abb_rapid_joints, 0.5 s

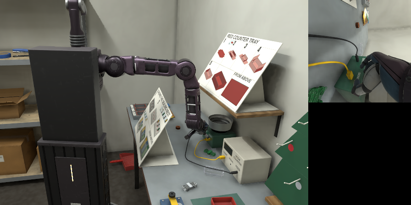R joints -11 94 -81 88 -65 -56 133, 187 -619 65, 18 -66 -73, 98 20 6, 20, tips 11 15 91, 14 59 92, 5 37 62, -8 34 55, -18 33 50. Torso joints 692. Base. Camera -1031 -401 705, 93 5 -35, 6 -100 1
MoveAbsJ [-11.2,94.3,-81.2,88.1,-64.7,-56.1,133.2], vmax, fine, tool0;
g_MoveTo 20.5;
Set_thumb [11.3,14.6,91.4];
Set_index [13.9,58.8,92.0];
Set_middle [5.2,36.5,62.4];
Set_ring [-8.4,33.7,55.2];
Set_little [-18.0,33.0,49.7];
Set_torso [691.6];
Set_base [0.0,0.0,0.0];

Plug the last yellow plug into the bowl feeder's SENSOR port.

MoveAbsJ [-11.5,98.7,-81.8,97.6,-61.5,-59.1,128.3], vmax, fine, tool0;
g_MoveTo 12.2;
Set_thumb [13.7,21.5,90.4];
Set_index [14.1,57.1,91.8];
Set_middle [5.2,36.7,62.4];
Set_ring [-8.4,33.9,55.2];
Set_little [-17.9,32.5,50.1];
Set_base [0.0,0.2,0.0];
